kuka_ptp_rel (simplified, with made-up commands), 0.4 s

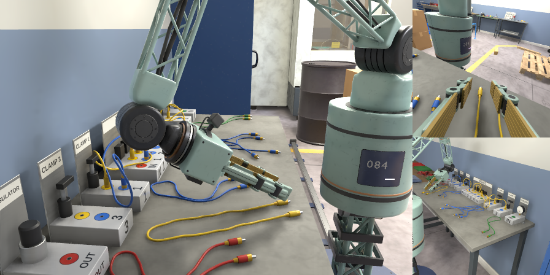R joints 47 58 97 14 83 7, 449 -336 906, -38 77 -50, 90 44 0, 52. Torso joints 155. Camera 1160 -372 1249, -94 -16 -31, -17 99 -1

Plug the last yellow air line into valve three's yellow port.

PTP_REL {A1 0.16, A2 1.81, A3 -0.37, A4 0.15, A5 -1.32, A6 -0.38}
GRIP(24.3)
